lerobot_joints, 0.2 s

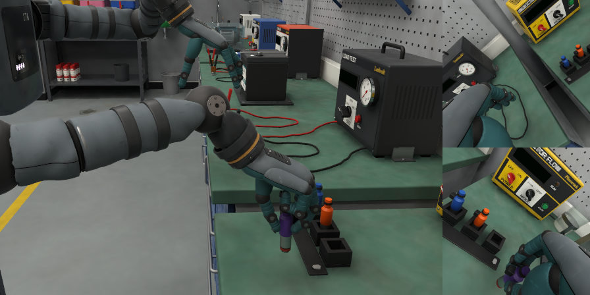R joints 53 50 -53 89 -137 60 -145, 571 -257 100, 9 0 -100, 100 0 9, 10, tips 15 32 124, 24 56 126, 6 58 125, -10 41 57, -22 41 52. L joints 83 32 -65 113 55 -102 69, 466 68 249, 0 0 -100, -100 0 0, 96, tips 15 12 123, 21 -106 124, 4 -106 125, -13 -107 122, -28 -104 102. Torso joints 781. Camera 434 -775 426, 6 93 -36, 100 -6 1
{"right_j1.pos": 52.6, "right_j2.pos": 50.1, "right_j3.pos": -52.7, "right_j4.pos": 89.2, "right_j5.pos": -136.6, "right_j6.pos": 59.8, "right_j7.pos": -144.7, "right_grip.pos": 11, "right_thumb_x.pos": 14.6, "right_thumb_y.pos": 32.1, "right_thumb_z.pos": 124.2, "right_index_x.pos": 23.6, "right_index_y.pos": 56.5, "right_index_z.pos": 125.8, "right_middle_x.pos": 5.5, "right_middle_y.pos": 58.4, "right_middle_z.pos": 124.7, "right_ring_x.pos": -9.6, "right_ring_y.pos": 40.9, "right_ring_z.pos": 57.3, "right_little_x.pos": -21.6, "right_little_y.pos": 40.9, "right_little_z.pos": 51.9, "left_j1.pos": 82.8, "left_j2.pos": 32.2, "left_j3.pos": -64.8, "left_j4.pos": 113.4, "left_j5.pos": 55.5, "left_j6.pos": -101.9, "left_j7.pos": 69.2, "left_grip.pos": 100, "left_thumb_x.pos": 15.0, "left_thumb_y.pos": 12.0, "left_thumb_z.pos": 123.1, "left_index_x.pos": 21.1, "left_index_y.pos": -105.6, "left_index_z.pos": 124.2, "left_middle_x.pos": 4.0, "left_middle_y.pos": -106.2, "left_middle_z.pos": 125.3, "left_ring_x.pos": -12.6, "left_ring_y.pos": -106.9, "left_ring_z.pos": 121.5, "left_little_x.pos": -28.2, "left_little_y.pos": -104.4, "left_little_z.pos": 102.2, "t1.pos": 780.7}

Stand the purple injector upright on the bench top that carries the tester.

{"right_j1.pos": 47.2, "right_j2.pos": 56.7, "right_j3.pos": -52.1, "right_j4.pos": 96.8, "right_j5.pos": -136.6, "right_j6.pos": 57.6, "right_j7.pos": -141.4, "right_grip.pos": 0, "right_thumb_x.pos": 16.7, "right_thumb_y.pos": 46.7, "right_thumb_z.pos": 119.8, "right_index_x.pos": 21.8, "right_index_y.pos": 47.9, "right_index_z.pos": 122.8, "right_middle_x.pos": 5.4, "right_middle_y.pos": 52.3, "right_middle_z.pos": 122.2, "right_ring_x.pos": -9.7, "right_ring_y.pos": 40.9, "right_ring_z.pos": 57.1, "right_little_x.pos": -21.5, "right_little_y.pos": 41.6, "right_little_z.pos": 50.5, "left_j1.pos": 82.8, "left_j2.pos": 32.2, "left_j3.pos": -64.9, "left_j4.pos": 113.3, "left_j5.pos": 55.3, "left_j6.pos": -101.8, "left_j7.pos": 69.1, "left_grip.pos": 100, "left_thumb_x.pos": 15.0, "left_thumb_y.pos": 12.0, "left_thumb_z.pos": 123.1, "left_index_x.pos": 21.1, "left_index_y.pos": -105.6, "left_index_z.pos": 124.2, "left_middle_x.pos": 4.0, "left_middle_y.pos": -106.2, "left_middle_z.pos": 125.3, "left_ring_x.pos": -12.6, "left_ring_y.pos": -106.9, "left_ring_z.pos": 121.5, "left_little_x.pos": -28.2, "left_little_y.pos": -104.4, "left_little_z.pos": 102.2, "t1.pos": 780.6}
